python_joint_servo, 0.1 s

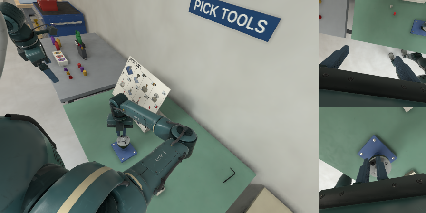R joints 75 21 -91 95 -105 85 50, 429 -36 101, -1 0 -100, 42 -91 -1, 16. L joints 117 63 -88 122 98 -98 -155, 404 254 379, 30 2 -95, -54 -82 -19, 110. Torso joints 495. Base. Camera 29 -320 747, 71 20 -68, 37 -92 11
right.servo_j([1.304, 0.363, -1.591, 1.662, -1.824, 1.477, 0.880])
right.gripper.move(0.016)
left.servo_j([2.040, 1.097, -1.541, 2.123, 1.719, -1.702, -2.711])
left.gripper.move(0.110)
torso.move(0.495)
base.move(0.000, 0.000, 0.000)

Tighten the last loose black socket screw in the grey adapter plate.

right.servo_j([1.334, 0.356, -1.630, 1.669, -1.803, 1.452, 0.466])
right.gripper.move(0.022)
left.servo_j([2.041, 1.097, -1.540, 2.123, 1.719, -1.703, -2.712])
